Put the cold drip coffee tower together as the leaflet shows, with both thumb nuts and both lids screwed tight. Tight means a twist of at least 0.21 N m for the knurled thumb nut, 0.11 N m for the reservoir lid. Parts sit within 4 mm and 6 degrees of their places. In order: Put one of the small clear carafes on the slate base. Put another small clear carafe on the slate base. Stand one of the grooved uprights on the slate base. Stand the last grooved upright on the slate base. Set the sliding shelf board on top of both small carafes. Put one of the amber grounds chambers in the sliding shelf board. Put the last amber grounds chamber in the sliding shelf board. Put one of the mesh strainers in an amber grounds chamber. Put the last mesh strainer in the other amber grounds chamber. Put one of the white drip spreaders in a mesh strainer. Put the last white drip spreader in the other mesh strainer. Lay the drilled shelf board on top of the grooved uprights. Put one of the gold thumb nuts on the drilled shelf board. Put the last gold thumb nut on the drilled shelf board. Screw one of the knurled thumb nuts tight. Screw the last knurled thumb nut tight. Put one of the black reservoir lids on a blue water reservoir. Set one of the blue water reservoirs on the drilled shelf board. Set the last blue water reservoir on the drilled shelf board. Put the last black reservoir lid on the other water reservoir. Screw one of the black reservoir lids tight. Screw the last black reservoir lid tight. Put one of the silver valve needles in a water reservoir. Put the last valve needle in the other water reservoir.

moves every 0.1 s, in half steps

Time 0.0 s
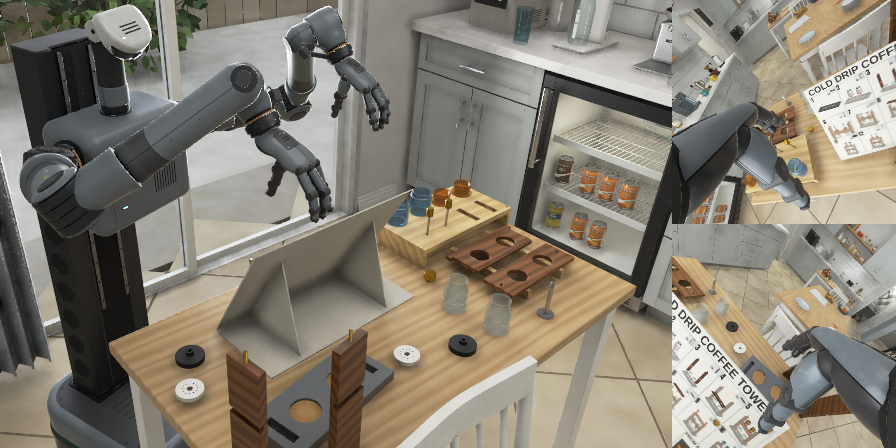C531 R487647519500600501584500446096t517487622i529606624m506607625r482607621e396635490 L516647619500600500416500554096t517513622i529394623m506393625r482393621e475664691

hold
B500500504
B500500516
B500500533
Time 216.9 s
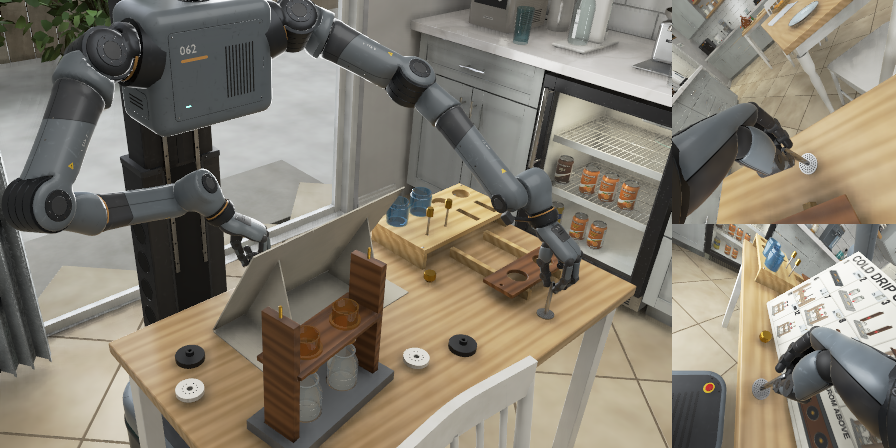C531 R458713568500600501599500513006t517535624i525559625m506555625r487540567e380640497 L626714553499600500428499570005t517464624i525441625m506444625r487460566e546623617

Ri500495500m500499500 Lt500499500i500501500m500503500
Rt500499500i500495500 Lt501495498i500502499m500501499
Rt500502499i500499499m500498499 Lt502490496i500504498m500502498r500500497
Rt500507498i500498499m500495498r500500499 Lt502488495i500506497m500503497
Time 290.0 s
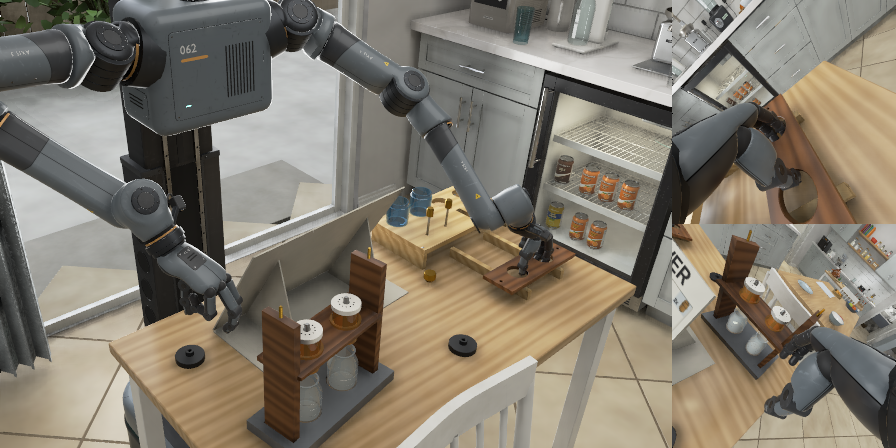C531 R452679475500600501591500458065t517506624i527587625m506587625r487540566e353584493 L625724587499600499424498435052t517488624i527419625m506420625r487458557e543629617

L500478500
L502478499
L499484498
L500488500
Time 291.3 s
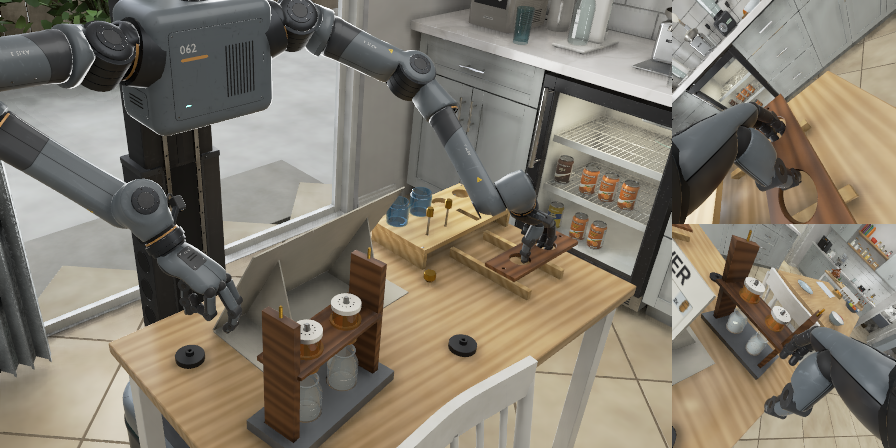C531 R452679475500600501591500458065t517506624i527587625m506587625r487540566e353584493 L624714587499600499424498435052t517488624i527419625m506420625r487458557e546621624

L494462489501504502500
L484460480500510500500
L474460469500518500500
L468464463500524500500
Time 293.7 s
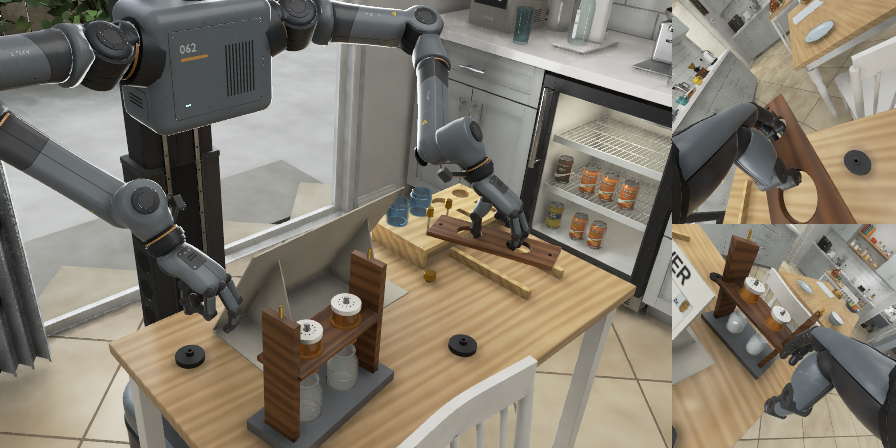C531 R452679475500600501591500458065t517506624i527587625m506587625r487540566e353584493 L584678539499600501414498550052t517488624i527419625m506420625r487458557e550599636

L473476471501528502500
L475476471500530500500e502482495
L474474473500530500500
L474474473500530500500
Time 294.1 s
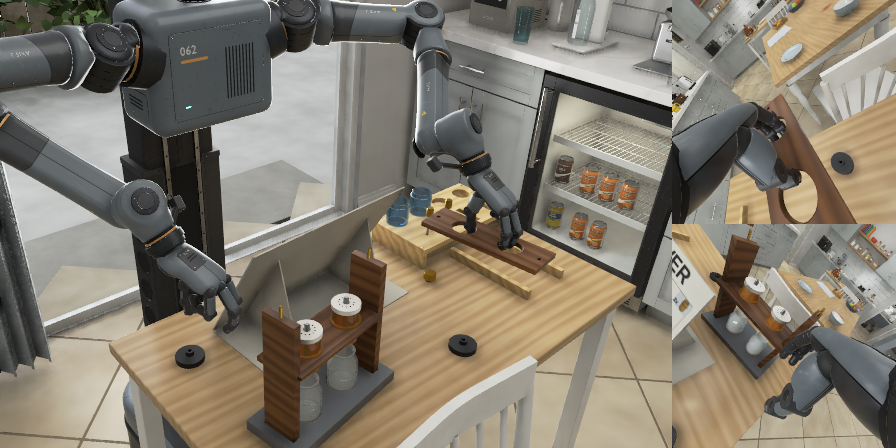C531 R452679475500600501591500458065t517506624i527587625m506587625r487540566e353584493 L579673533498600502427498568052t517488624i527419625m506420625r487458557e551596635

L471474472498530501500
L471476472498530501500
L474476473500530500500
L474476473500530500500
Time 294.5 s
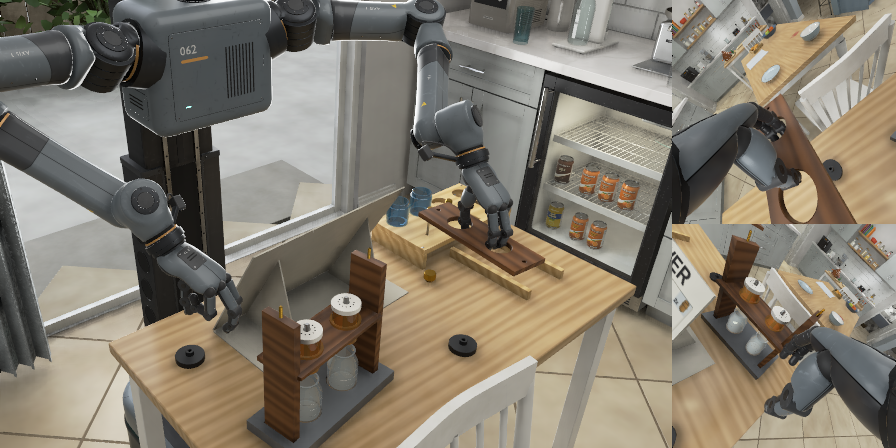C531 R452679475500600501591500458065t517506624i527587625m506587625r487540566e353584493 L573668527499600502444498583052t517488624i527419625m506420625r487458557e551594634

L475476471500528500500
L473474471500528500500
L473474471500530500500
L470474468500530500500e502482476
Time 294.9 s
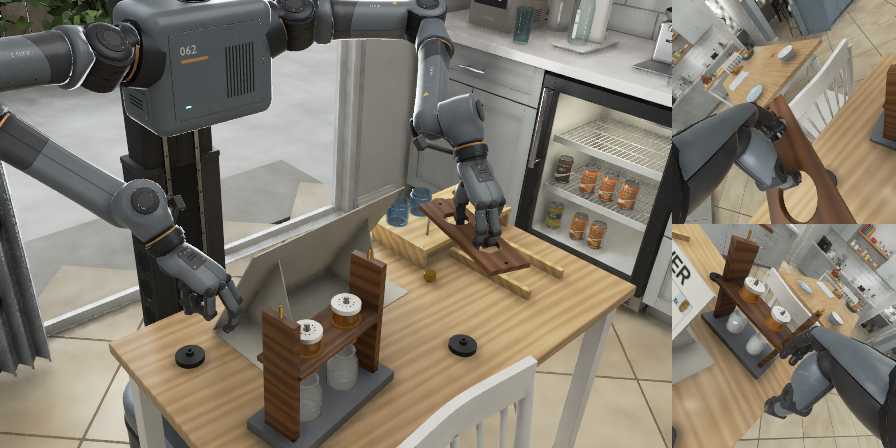C531 R452679475500600501591500458065t517506624i527587625m506587625r487540566e353584493 L567663521499600502464498593052t517488624i527419625m506420625r487458557e552591631

L467474467500530500500
L465476466500530500500
L460478463500530500500
L458476464500530500500
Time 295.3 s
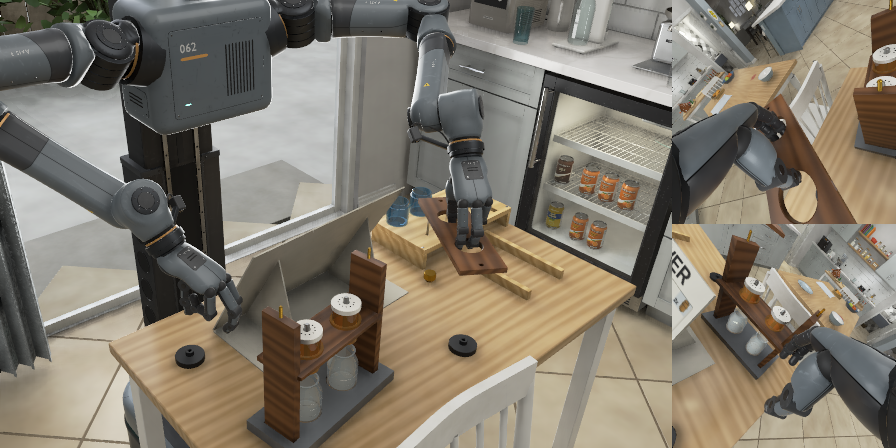C531 R452679475500600501591500458065t517506624i527587625m506587625r487540566e353584493 L559658513500600502486498599052t517488624i527419625m506420625r487458557e552589625

L451480464500530500500
L449484465500530500500
L445486464500530500500
L440488462500528500500
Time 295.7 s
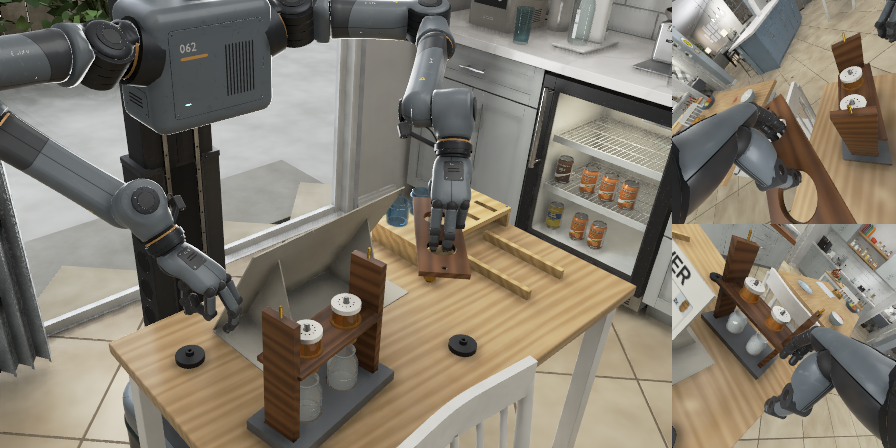C531 R452679475500600501591500458065t517506624i527587625m506587625r487540566e353584493 L548655505501600502509498600052t517488624i527419625m506420625r487458557e552589617

L435490459500528500500e495498455
L437494459500528500500
L437496461500528500500
L438496462500526500500
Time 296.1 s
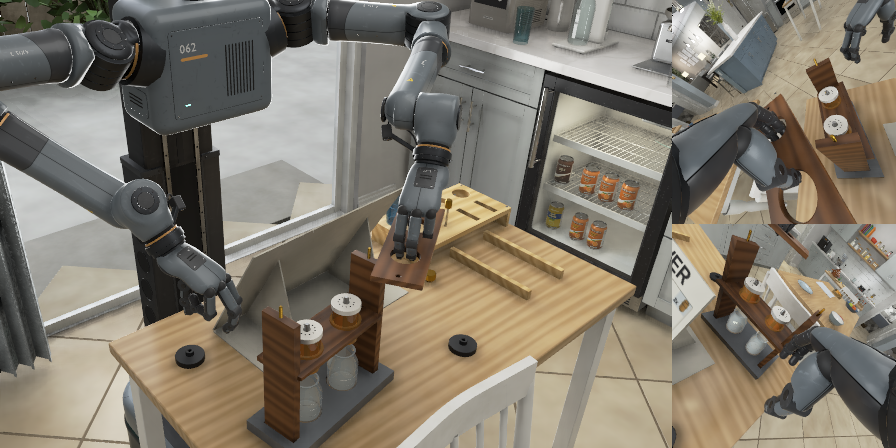C531 R452679475500600501591500458065t517506624i527587625m506587625r487540566e353584493 L534654496501600502529498596052t517488624i527419625m506420625r487458557e551590607

L436496463498526501500
L434496464498526501500
L434496464499526498500e484502448
L439498466499524498500
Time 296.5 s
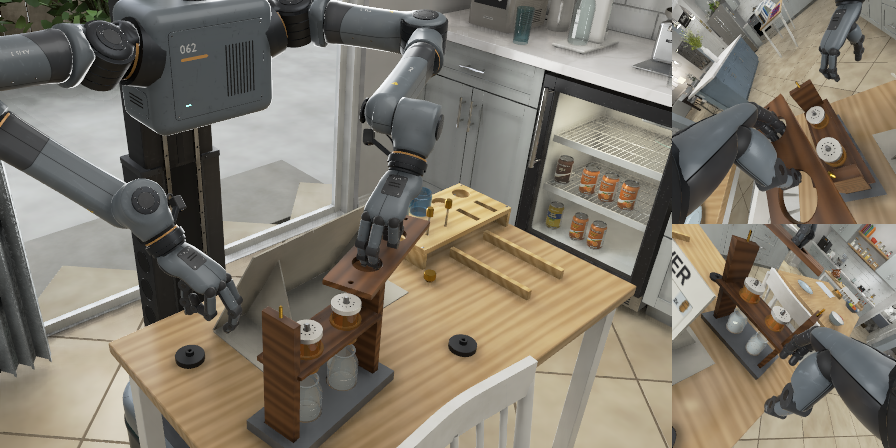C531 R452679475500600501591500458065t517506624i527587625m506587625r487540566e353584493 L521653488502600501547498588052t517488624i527419625m506420625r487458557e547591596

L446498468500522500500
L451498470500520500500
L453498474500520500500
L457500481498516501500
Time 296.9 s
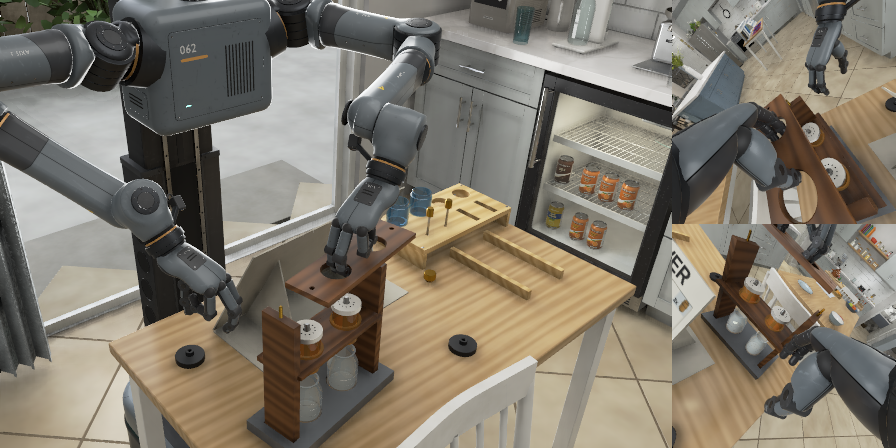C531 R452679475500600501591500458065t517506624i527587625m506587625r487540566e353584493 L510653482502600501560498580052t517488624i527419625m506420625r487458557e543593587

L461504486498512501500
L466510495500508500500
L471512502
L479514505e499494496
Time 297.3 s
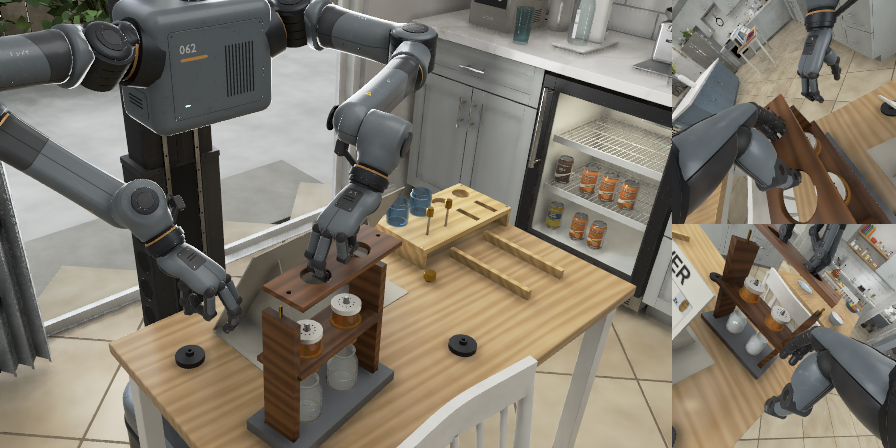C531 R452679475501600501591500458065t517506624i527587625m506587625r487540566e353584493 L503656481502600501564498577052t517488624i527419625m506420625r487458557e541595583

L481512507
L487508505
L491506503
hold
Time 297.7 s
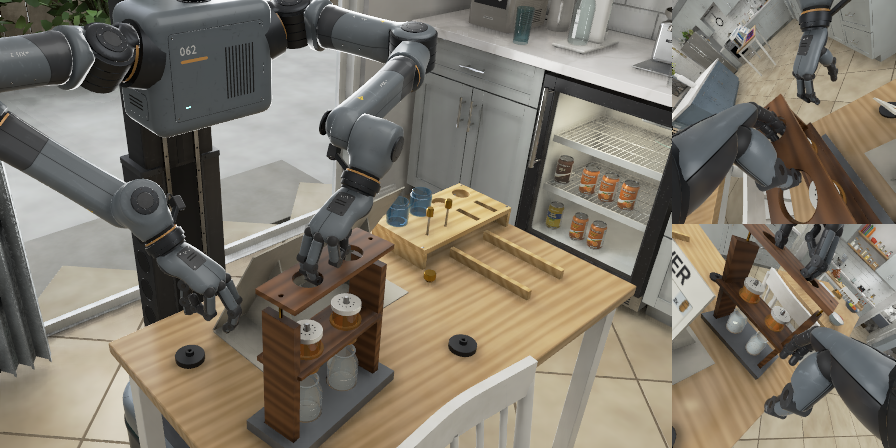C531 R452679475501600501591500458065t517506624i527587625m506587625r487540566e353584493 L501658482502600501564498577052t517488624i527419625m506420625r487458557e541594583

hold
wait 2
L500502500
L500504500
L500506500
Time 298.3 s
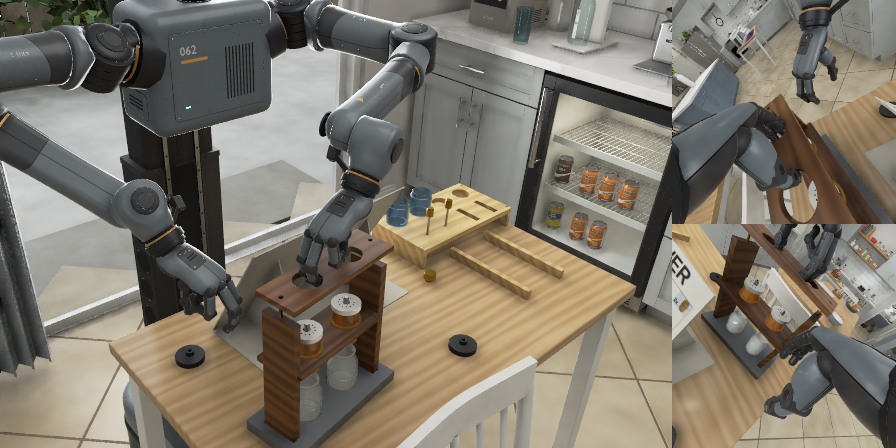C531 R452679475500600501591500458065t517506624i527587625m506587625r487540566e353584493 L501658482502600501564498577052t517488624i527419625m506420625r487458557e541595583

L498506501
L499506503
L499504503
hold
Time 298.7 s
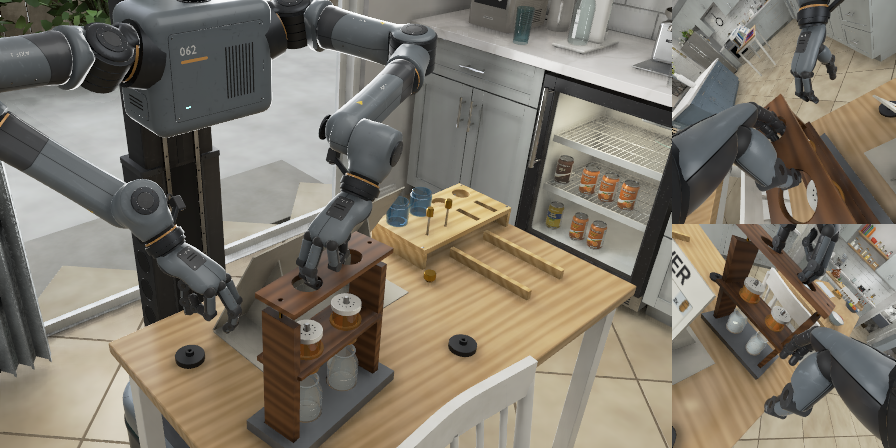C531 R452679475501600501591500458065t517506624i527587625m506587625r487540566e353584493 L501660482502600501564498577052t517488624i527419625m506420625r487458557e541595583

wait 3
L501500497
L501502496
hold
L500504500
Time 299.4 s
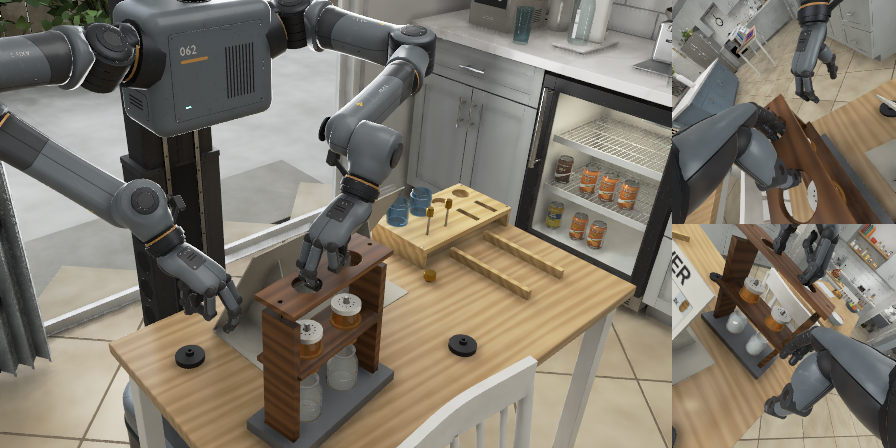C531 R452679475500600501591500458065t517506624i527587625m506587625r487540566e353584493 L501660481502600501564498577052t517488624i527419625m506420625r487458557e540596582

L500504500
L500504500
L500504500
L500506500
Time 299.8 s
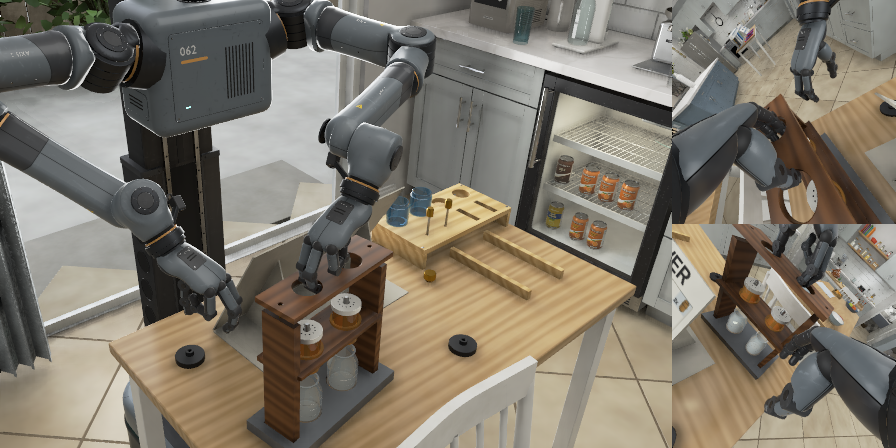C531 R452679475500600501591500458065t517506624i527587625m506587625r487540566e353584493 L501661481502600501564498577052t517488624i527419625m506420625r487458557e540596582

L500506500
L500506500
L501506502
L501506502
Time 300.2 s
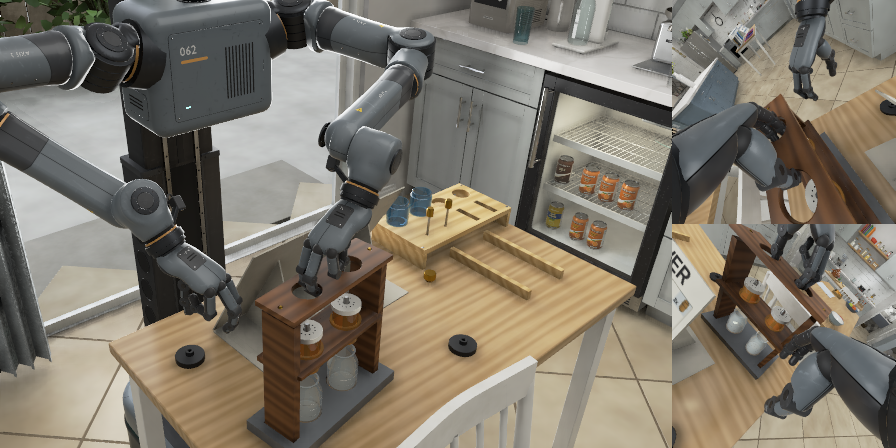C531 R452679475501600501591500458065t517506624i527587625m506587625r487540566e353584493 L501663481502600501564498577052t517488624i527419625m506420625r487458557e540597582

L502508499
L500508500
L500508500
L500506500
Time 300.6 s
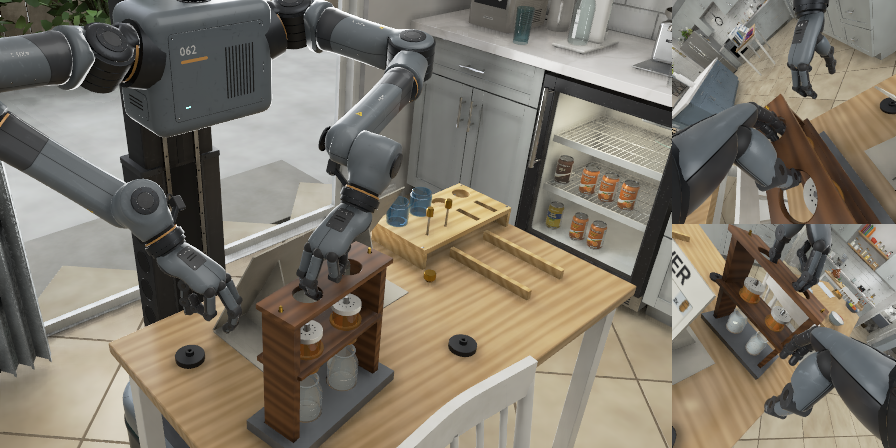C531 R452679475501600501591500458065t517506624i527587625m506587625r487540566e353584493 L501665481502600501564498577052t517488624i527419625m506420625r487458557e540598582

L500506500
L500504500
L500504500499500498500
L500500500500500500500
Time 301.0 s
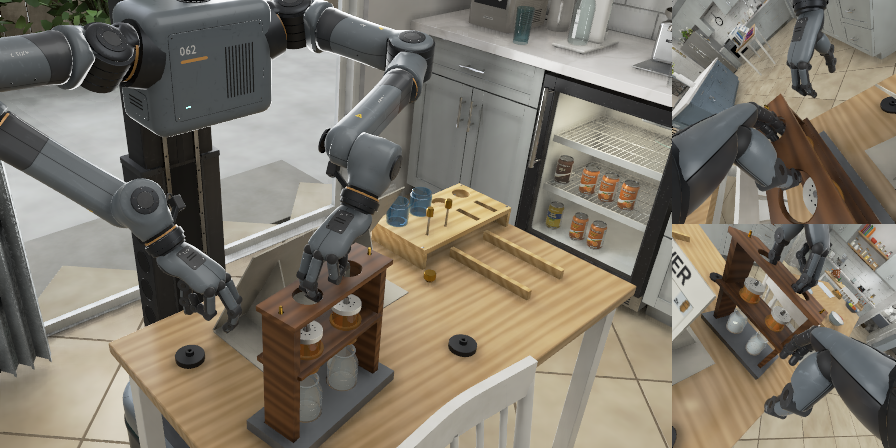C531 R452679475501600501591500458065t517506624i527587625m506587625r487540566e353584493 L501665481503600500564498577052t517488624i527419624m506420625r487458557e540599582

hold
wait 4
Ri500501500
Rt500496500i500505500m500491498
Rt500490500i501511500m500473484
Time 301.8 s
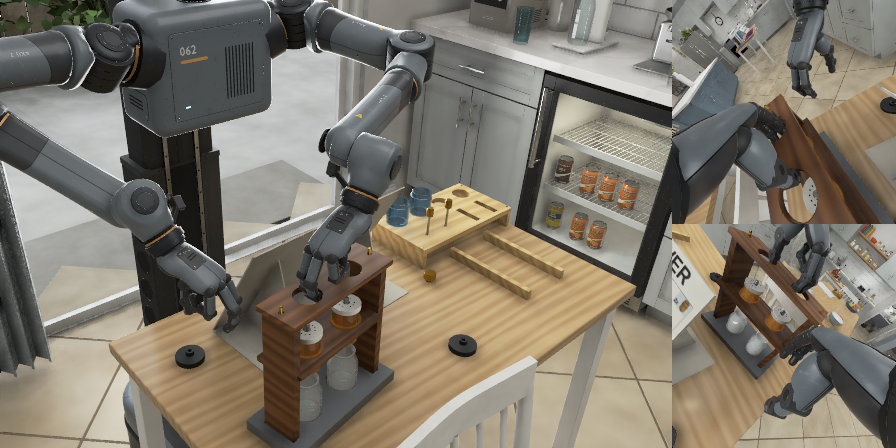C531 R452679475501600501591500458065t517505624i527589625m506585624r487540566e353584493 L501665481502600501564498577052t517488624i527419624m506420625r487458557e540599582

Rt500484499i501514500m500460463
Rt500485498i501512499m500469457
Ri501507499m500485468
hold
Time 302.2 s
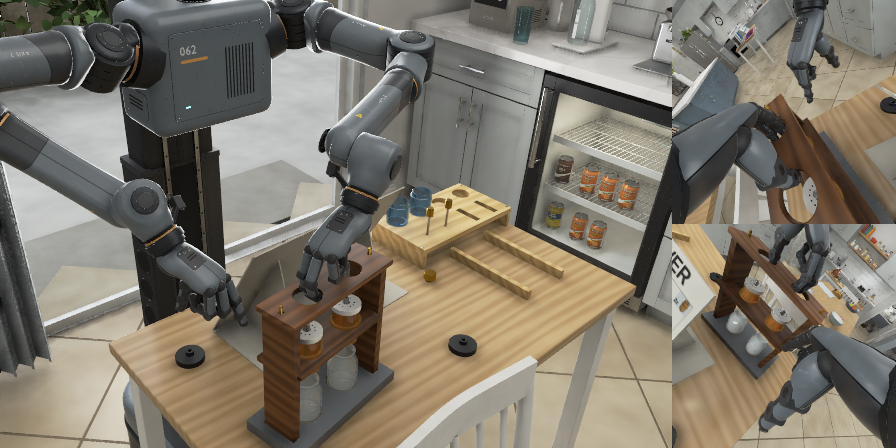C531 R452679475501600501591500458070t517488622i529605624m506545580r487540566e353584493 L501665481502600501564498577052t517488624i527419624m506420625r487458557e540599582

Rm500499495
hold
R499502503t500504502i499495501 Lt501486499i500506500m500507499
R496506506t500510502i499490501 Lt500499500i500501500m500501500
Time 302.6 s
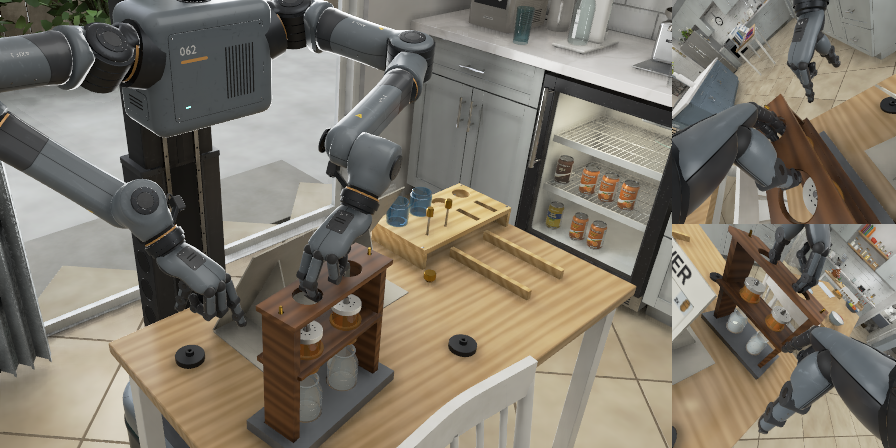C531 R452679476501600501591500458066t517489623i528599626m506544575r487540566e353584493 L501665481502600501564498577052t517488624i527419625m506420625r487458557e540599582

R493510511500502500500t500511501i499490500 Lt500501500i500499500m500499500
R487516517t500511501i499493499 Lt500501500i500498500m500498500
R483522523500504500500t500512500i499493499 L501498502t500501500i500498500m500498500
R478528529500506500500t500512500i499490500 L498490501t500502500i500497500m500498500
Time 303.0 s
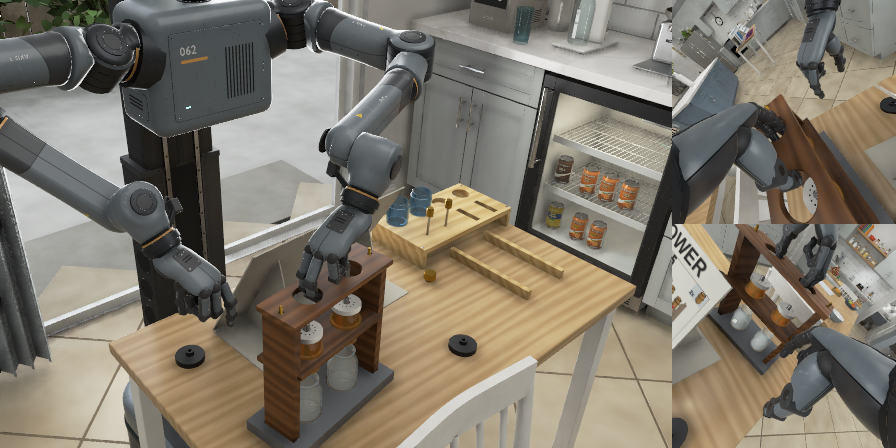C531 R449683479500600500590500456045t517504624i527588625m506544575r487540566e351585494 L501665481502600501564498577057t517491624i527416625m506417625r487458557e540599582

R475534536500506500500t500510500i499490500 L498480501t500507500i501493500m500492500r500501503
R470540542500506500500t500503500i500496500m500500499 L498468501t500506500m500493500r500501505
R468544547500506500500m500501500 L501458504t500504500i500497500r500501505
R464546555500506500500t500498500i500499500m500501500 L505448507m500499500r500501506
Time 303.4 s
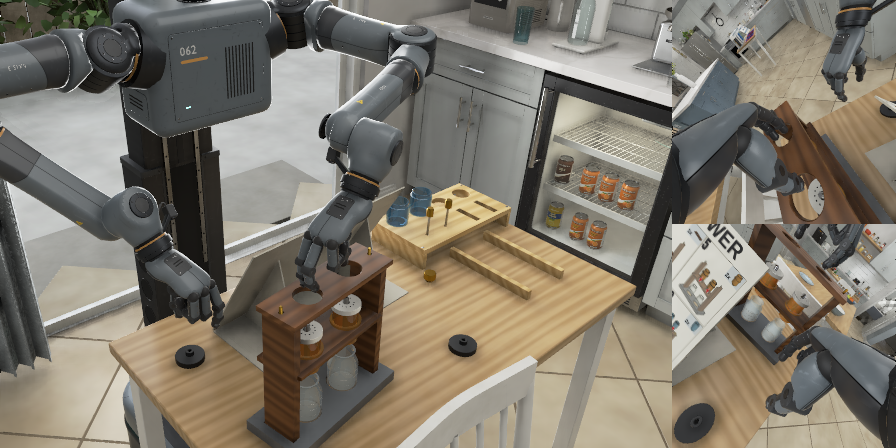C531 R442692489501600500588500452037t517510624i527582625m506544575r487540566e349589495 L501657481502600501564498577069t516496624i527410625m506410625r487459562e541596583

R461546565t500504500i499493500m500500499r500500499 L518450515r500501505
R465544574t500499500i500498500m500499500r500500501 L540468530500502500500t500499500
R471542580501496502500t500501500i500499500 L562488544500504500500e528490550
R479538584501492502500t500501500i500503500m500500501r500500501 L575500552
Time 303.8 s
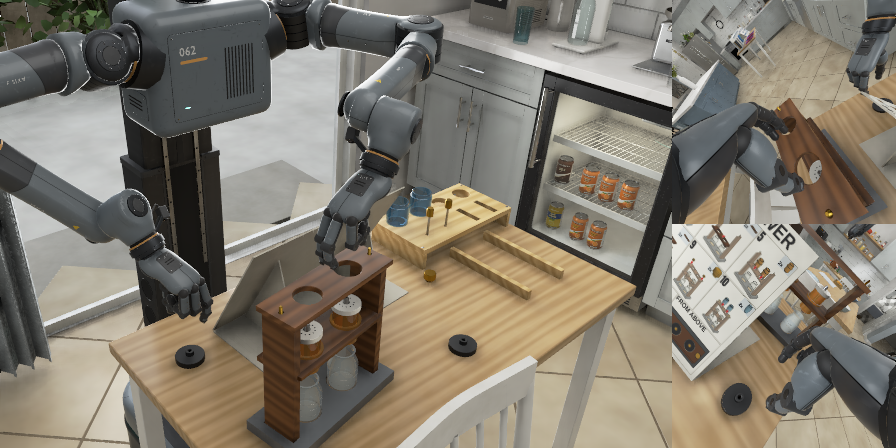C531 R435701505500600500588500453034t517510624i526578625m506543575r487540567e346595497 L510652489503600500565498576069t516496624i527410625m506410625r487460566e545593590

R484532586500488500500e501536502 L579504555501504502500
R490524586500486500500 L575504556501504502500
R493522589502482499500 L573504557501504502500
R496518592502480499500 L571504558501504502500
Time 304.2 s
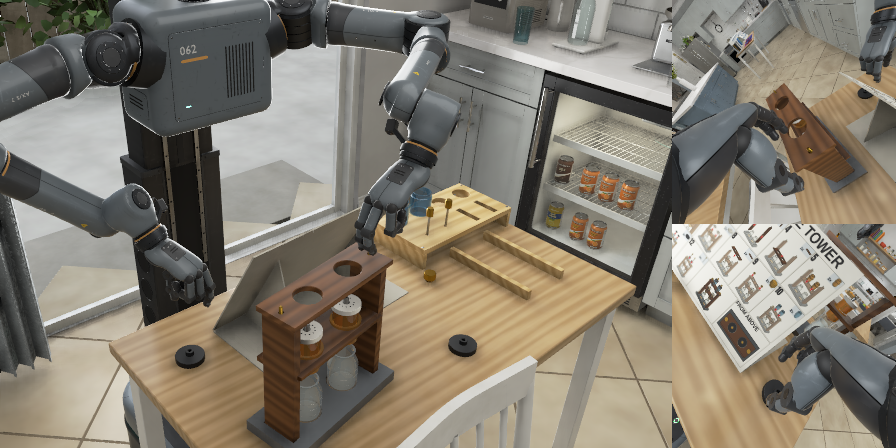C531 R433707524501600500593500463033t517512624i527580625m506544575r487540567e346604498 L527653501501600500567500574069t516496624i527411625m506410625r487460566e550593603

R502516590501480502500 L570504560500504500500
R511514592501476502500 L571510564502504499500e510496554
R520512588500472500500e525560498 L569516565503506501500
R533510582500470500500 L566522566501508502500
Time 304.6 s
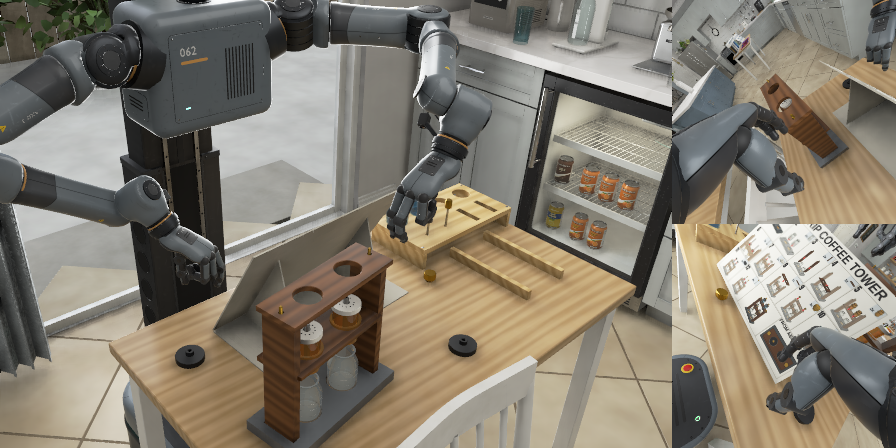C531 R436710543500600500598500481033t517512624i527580625m506544575r487540567e349616499 L542655515501600500570500571069t516496624i527411625m506410625r487460566e552593615

R544508569500468500500 L560528568500508500500
R549508561502468499500 L554536570502508499500
R551504554502468499500e560546485 L548538570502508499500
R552502552501468502500 L540542571500510500500
